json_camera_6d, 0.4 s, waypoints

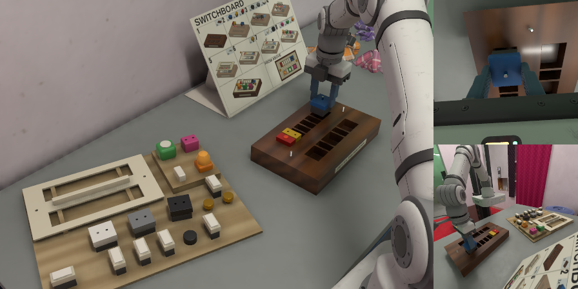R 287 -124 1260, 1 78 62, 75 40 -52, 44. Base. Camera 788, -1 -78 -62
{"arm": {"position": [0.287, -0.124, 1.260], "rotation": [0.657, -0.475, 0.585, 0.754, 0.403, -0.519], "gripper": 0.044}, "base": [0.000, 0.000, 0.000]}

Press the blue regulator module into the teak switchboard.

{"arm": {"position": [0.288, -0.122, 1.261], "rotation": [0.667, -0.470, 0.578, 0.745, 0.410, -0.527], "gripper": 0.033}, "base": [-0.001, 0.000, 0.000]}
